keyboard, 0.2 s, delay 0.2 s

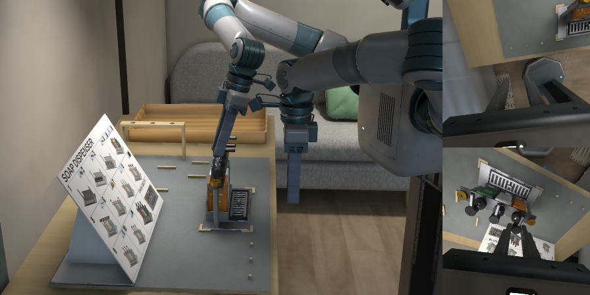R -12 605 1534, -29 96 -5, 18 0 -98, 24. L 150 593 1243, 0 100 1, 7 -1 100, 40. Base. Camera 1661, 0 37 93, 100 1 0

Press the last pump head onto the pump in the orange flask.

R> x24
